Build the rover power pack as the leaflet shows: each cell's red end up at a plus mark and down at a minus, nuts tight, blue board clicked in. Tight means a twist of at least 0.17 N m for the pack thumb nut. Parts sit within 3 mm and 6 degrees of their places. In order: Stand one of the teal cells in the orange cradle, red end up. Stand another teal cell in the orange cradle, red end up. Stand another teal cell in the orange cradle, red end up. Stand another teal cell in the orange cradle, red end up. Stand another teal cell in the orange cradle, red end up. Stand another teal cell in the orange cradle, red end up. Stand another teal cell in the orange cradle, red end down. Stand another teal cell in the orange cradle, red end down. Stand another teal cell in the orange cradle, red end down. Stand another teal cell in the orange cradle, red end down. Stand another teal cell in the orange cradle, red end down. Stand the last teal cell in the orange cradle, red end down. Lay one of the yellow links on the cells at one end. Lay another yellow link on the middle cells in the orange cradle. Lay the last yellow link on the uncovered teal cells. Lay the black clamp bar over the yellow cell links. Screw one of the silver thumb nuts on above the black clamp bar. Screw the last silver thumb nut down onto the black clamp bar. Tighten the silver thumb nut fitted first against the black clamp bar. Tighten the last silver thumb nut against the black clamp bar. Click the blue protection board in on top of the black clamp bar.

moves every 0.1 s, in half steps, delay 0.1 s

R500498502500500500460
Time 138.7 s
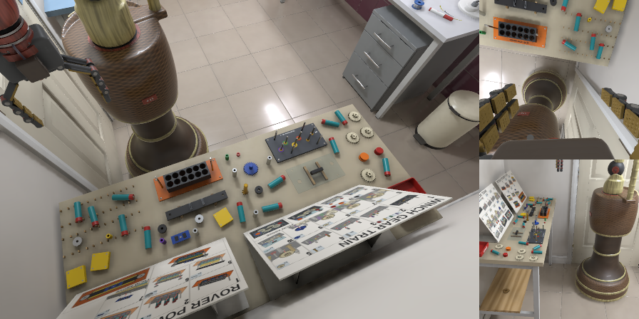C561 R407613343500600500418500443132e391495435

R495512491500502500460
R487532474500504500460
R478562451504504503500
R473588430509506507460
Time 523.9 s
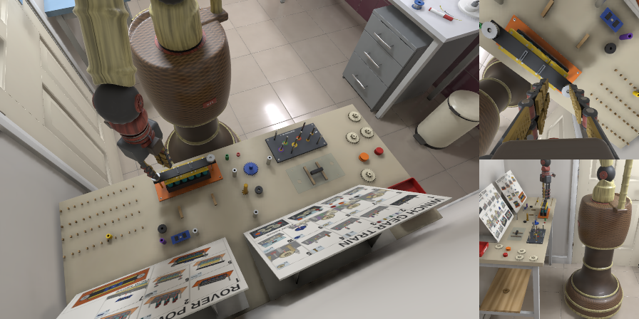C561 R440663331500600500474501403035e443514398

R490534499500452500465
R499524504498478500500
R502508502498492502500
hold
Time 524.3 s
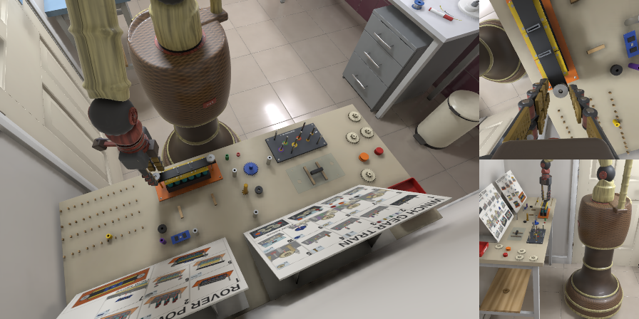C561 R437669330500600500505500400032e442516395

R499496504500500500500
hold
hold
hold
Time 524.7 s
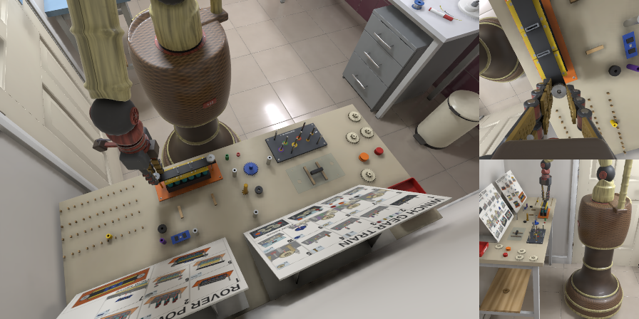C561 R438669330500600500506500400024e442516395

hold
hold
R501496508502544500500
R501496508502586500500
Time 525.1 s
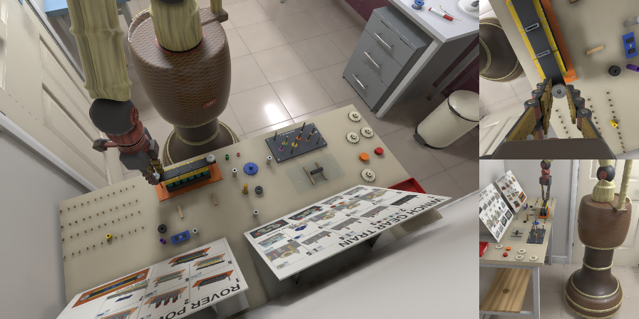C561 R437669330500600500504500400024e442516395

R501496508500608500500
R499498508500610500500
R501498508502612500500
R501498506502604498500
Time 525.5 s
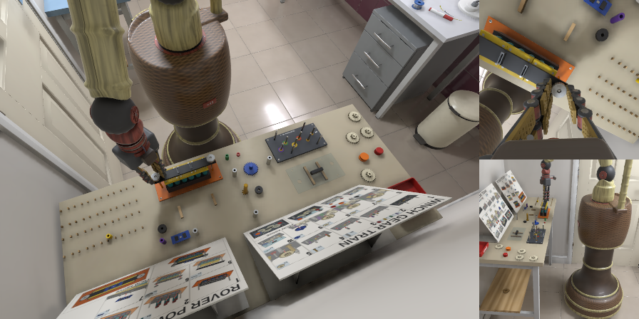C561 R437669330500600499428499431024e443516395

R501498508502568498500
hold
hold
hold
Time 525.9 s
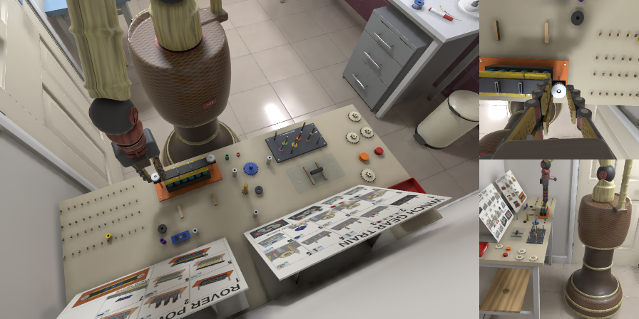C561 R437669330500600500411500454023e442516395

R501498506502546500500
R501498506502588500500
R501498504500608500500
R500498502500610500500
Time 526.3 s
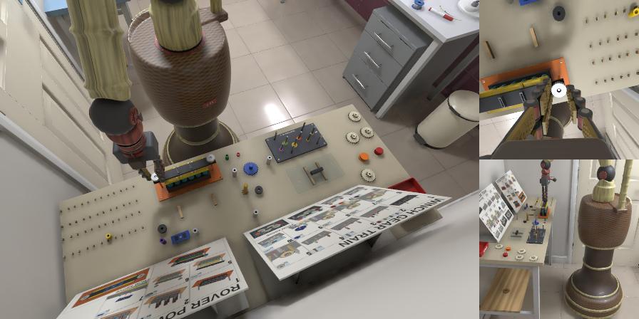C561 R438669330500600500400500491024e442516395

R501496508500610500500
R499496506500602500500
R497496504500568500500
hold
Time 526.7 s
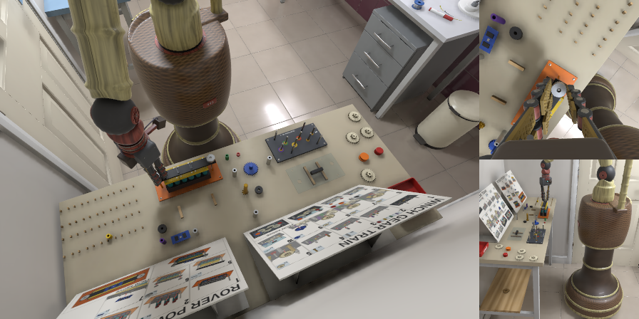C561 R438669330500600500422500562024e442517395

hold
hold
R499496506500544502500
R499496506500586502500
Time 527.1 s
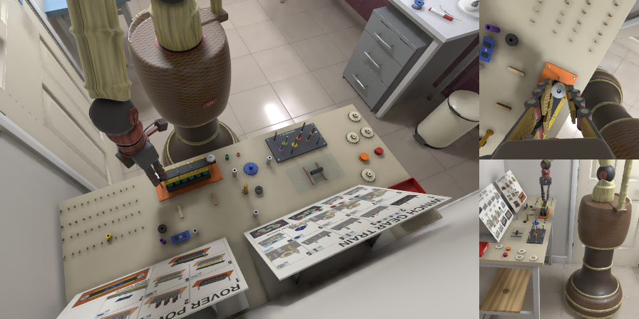C561 R438669330500600500425500566023e442516395

R499496506500606500500
R497498506500610500500
R499498506502610500500
R499498506502602500500
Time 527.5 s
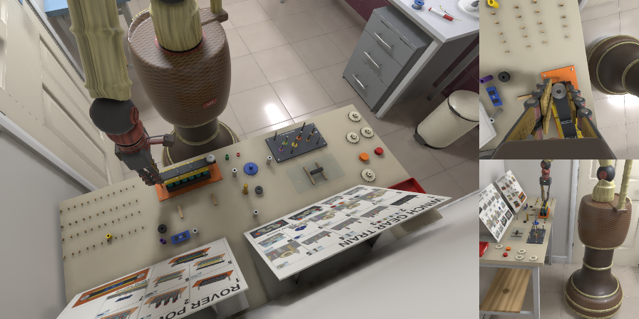C561 R438669330500600499489501599024e442516395

R499498508500566500500
R499498506500528500500
hold
hold
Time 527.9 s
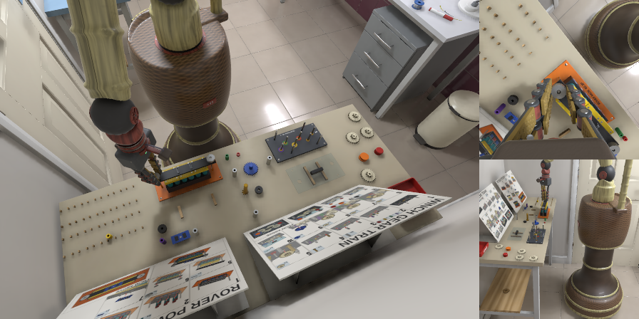C561 R438669330500600500528500596023e442516395

R499496506500542500500
R499496506500584500500
R499498506502606500500
R499498508502608500500
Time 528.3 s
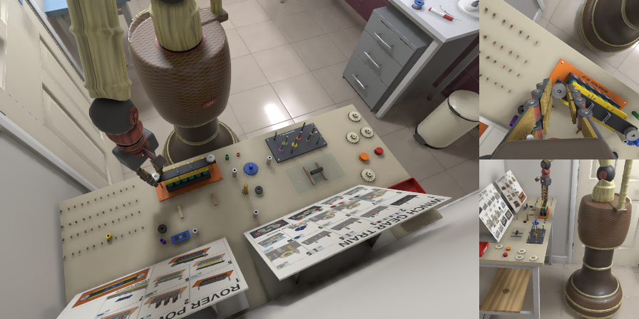C561 R438669330500600500569500573024e442516395

R499498506500608500500
R499498506500602502500
R499498508502566500500
R499498506502526500500
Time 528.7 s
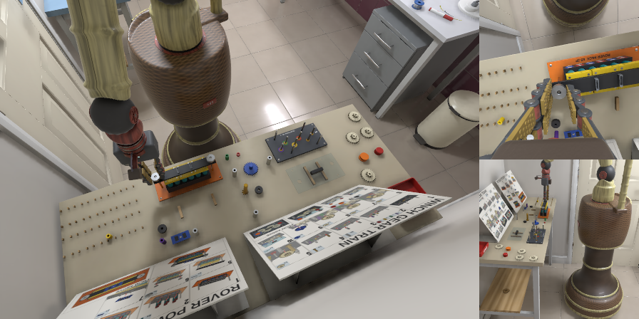C561 R438669330500600499598500519024e442516395

hold
hold
R500496502500500500500
hold
hold
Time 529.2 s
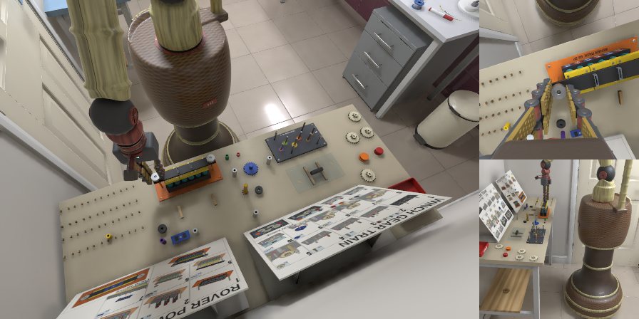C561 R438669330501600500599499514023e442517395

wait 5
R500496502500500500510
R500496502500500500509
hold
hold
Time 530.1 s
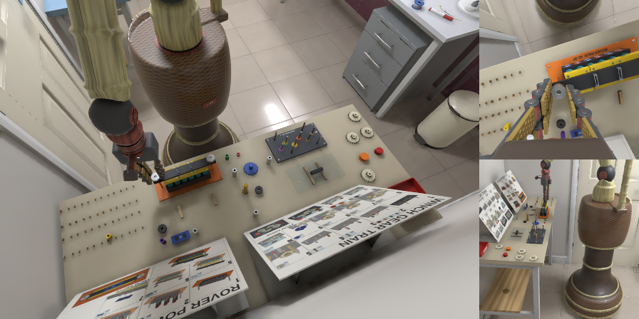C561 R438669330501600500599499514024e442517395

R501498504
hold
hold
R499496504500472502500
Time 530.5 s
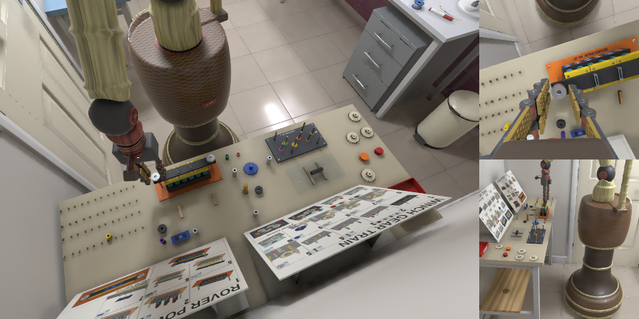C561 R438669330501600500599499514033e442517395

R499496506500426502500
R499498506500396500500
R499498504500386500500
R500496502500384500500
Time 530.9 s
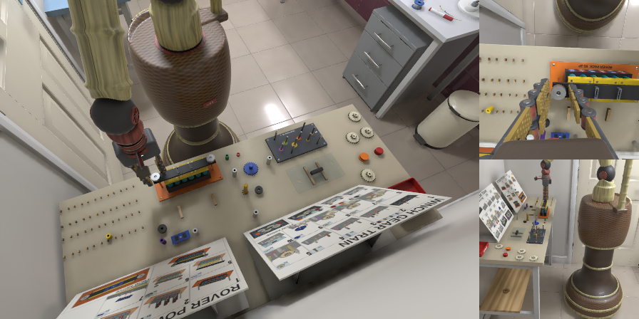C561 R438669330500600500578500563033e442517395

R500496502500384500500
R500496502500384500500
R500496502500384500500
R502496502500384500500
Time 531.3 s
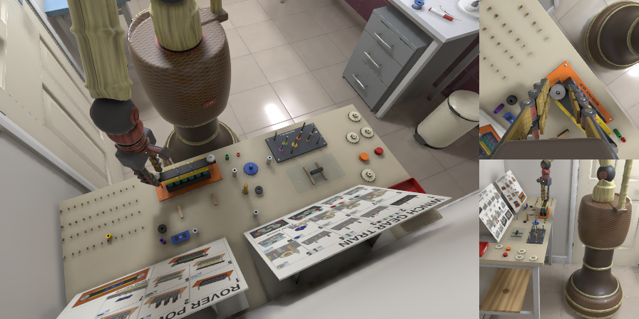C561 R437669330500600500516500599032e442516395

R502496502500386500500
R499498504500386500500
R500498502500384500500
R500496502500384500500
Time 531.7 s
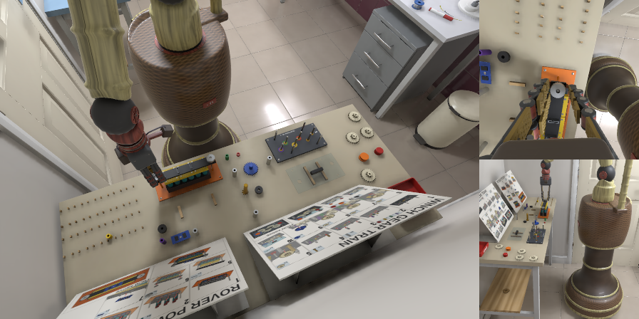C561 R438669330500600500438500579033e442516395

R500496502500384500500
R499496504500384500500
R501498504500384500500
R502496502500384500500
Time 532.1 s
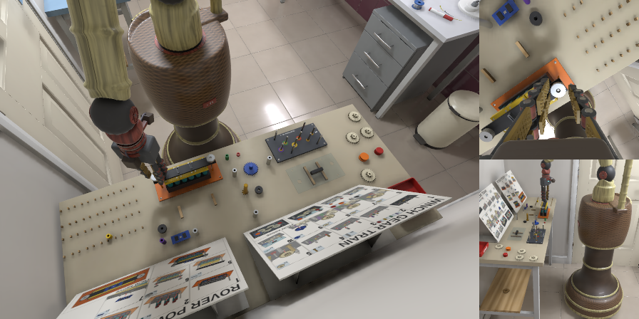C561 R437669330500600500400500506032e442516395

R500496502500384500500
R500496502500386500500
R500498502500386500500
R502496502500384502500
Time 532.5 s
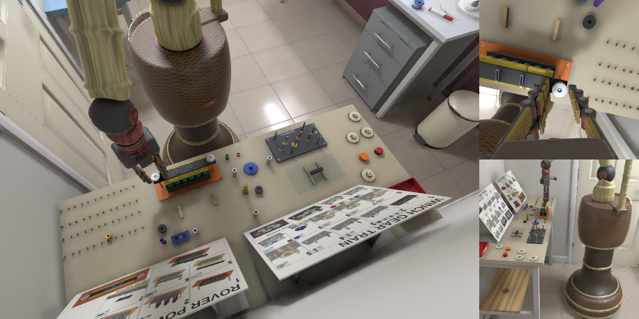C561 R437669330500600500428500431032e442516395

R502496502500384502500
R501496504500384500500
R499498504500384500500
R500496502500384500500
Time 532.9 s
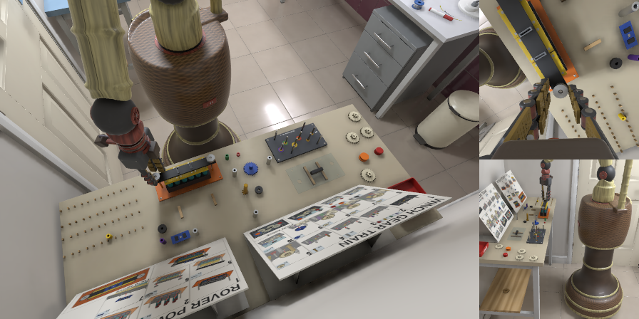C561 R438669330500600500503500400032e443517395

R500496502500384500500
R500496502500384500500
R499498504500386500500
R502496502500414500500
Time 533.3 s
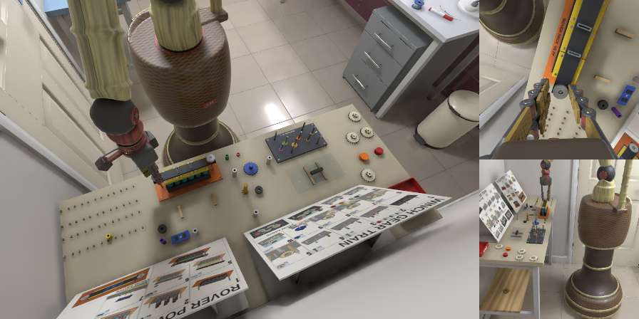C561 R437669330500600500582500443032e442516395

R502496502500458500500
hold
R499496504500500500468
hold
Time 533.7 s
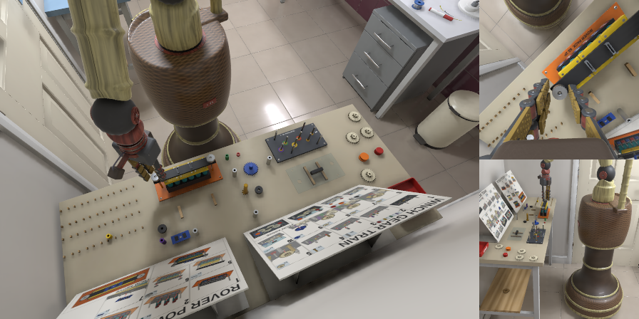C561 R437669330500600500595501469033e443516395

R500496502
hold
hold
hold
hold
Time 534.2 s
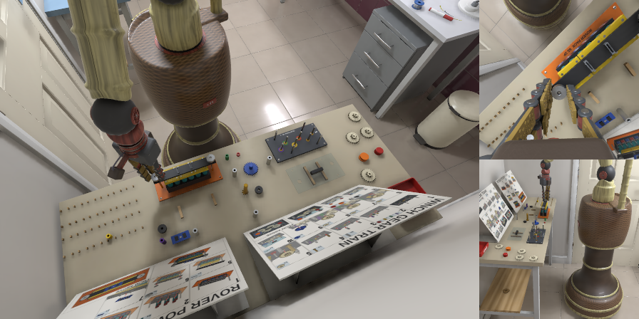C561 R438669330500600500595500469024e443516395

hold
hold
R497496504500524500500
R497496504500564500500
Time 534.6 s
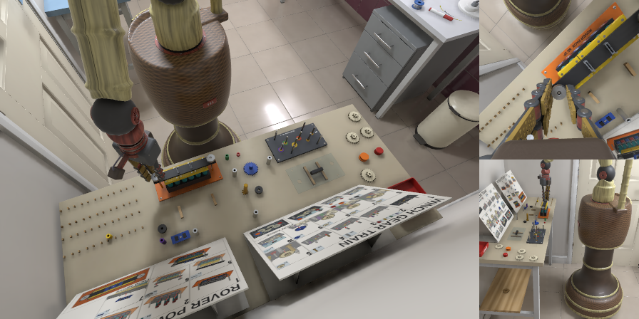C561 R438669330500600500595500468024e442516395

R497496504500592500500
R497496508500602502500
R499498508500602502500
R499498508502602500500
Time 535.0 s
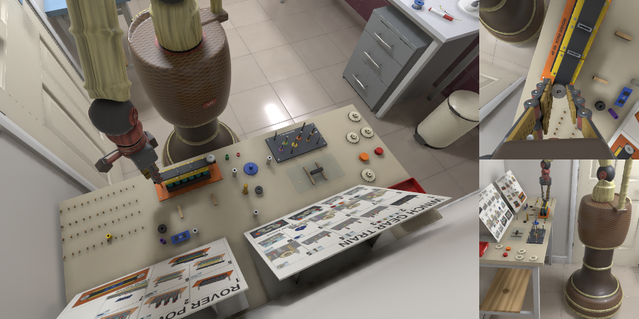C561 R438669330500600500565499424024e442516395

R499498508502602500500
R499498508502602500500
R499498508502602500500
R499498508502602500500
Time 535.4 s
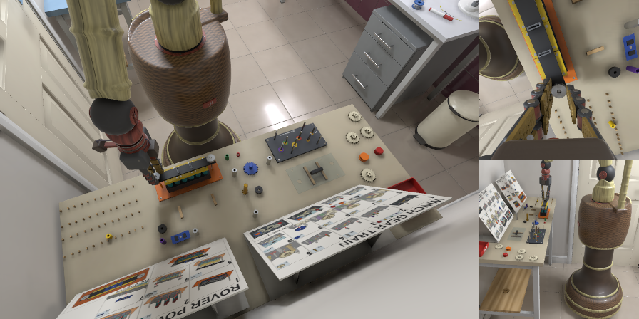C561 R438669330500600499500499400024e442516395

R499498508502602500500
R501498508500602500500
R501498506500578500500
R501498506502540500500
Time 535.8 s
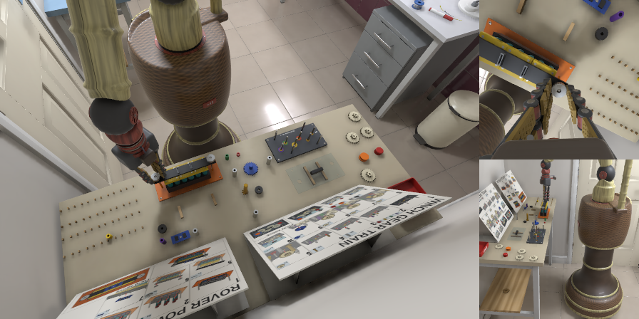C561 R437669330500600499428499430024e442516395

hold
hold
R501498508500508500500
R501498508500546500500
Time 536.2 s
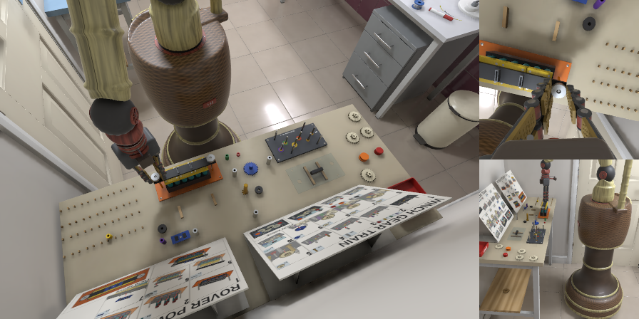C561 R437669330500600500422500437023e442516395

R501498508502588500500
R501498508502610498500
R501498504500616500500
R500498502500616500500
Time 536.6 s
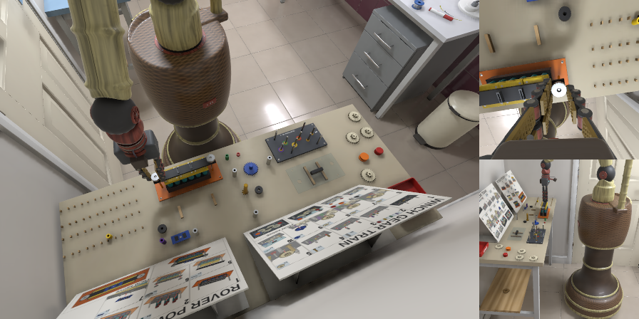C561 R438669330500600500400500493025e443516395

R499498504500608500500
R499498504500570500500
R497496504
R499496506500504500500
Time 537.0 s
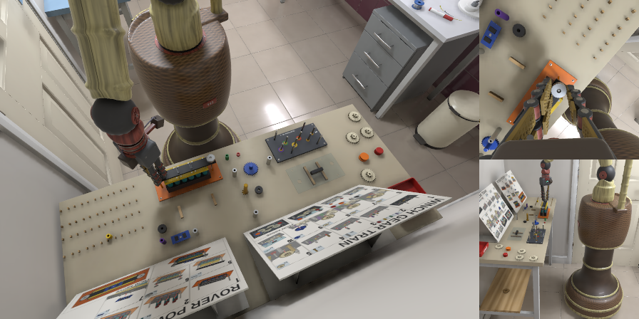C561 R438669330500600500415500552024e443517395

hold
R499496506500508500500
R499496506500544500500
R499496506500586500500
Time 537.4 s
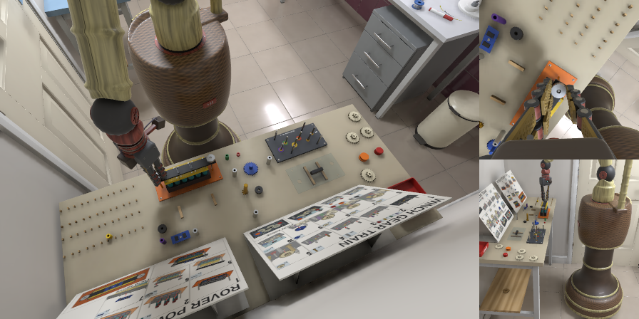C561 R438669330500600500418500557023e442516395

R499496506500608500500
R499498506500614500500
R499498506500616500500
R499498506502608500500
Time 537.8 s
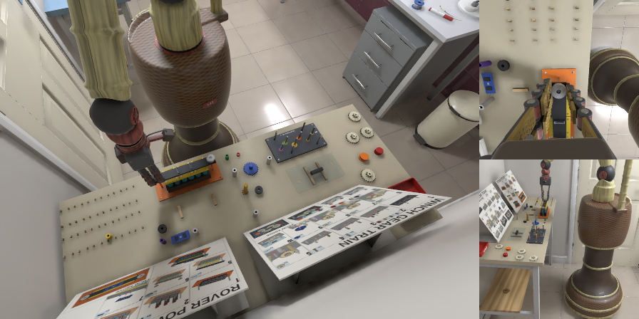C561 R438669330500600499479501598024e442516395

R499498508502568500500
R499498506500528500500
hold
hold
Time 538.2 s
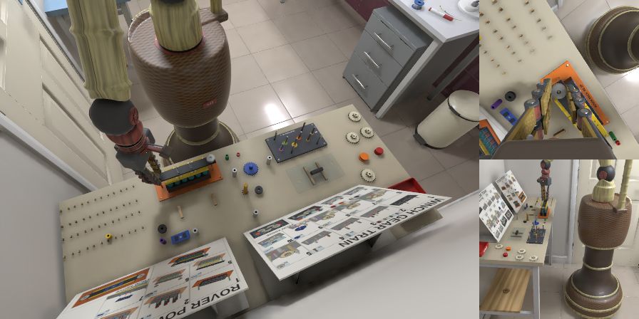C561 R438669330500600500519500598023e442516395

R499498506500546500500
R499498506500590500500
R499498506502612500500
R499498508502614500500
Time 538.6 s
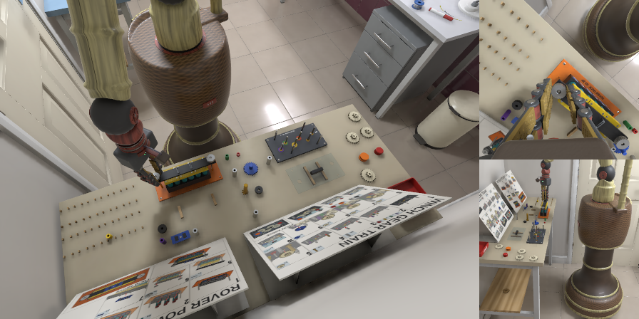C561 R438669330500600499549500587024e442516395

R499498506500616500500
R499496506500608502500
R499496508500570502500
R499498506500528500500
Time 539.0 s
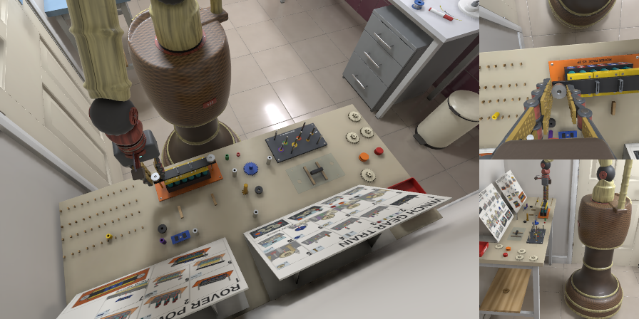C561 R438669330500600500597500526024e442517395

hold
hold
R500496502500500500500
hold
hold
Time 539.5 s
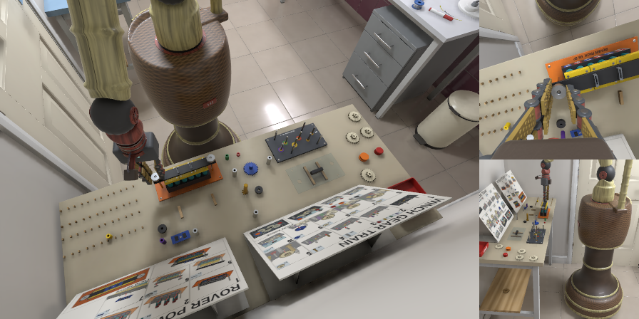C561 R438669330500600500599500514023e442516395

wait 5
R500496502500500500510
R500496502500500500509
hold
hold
hold
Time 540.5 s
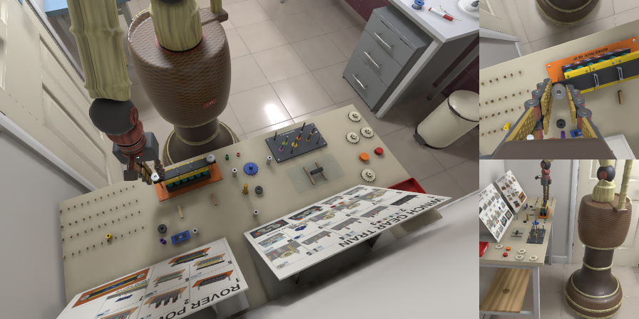C561 R438669330500600500599500514026e442517395

R501498504
hold
R501498504500472502500
R499496506500426502500
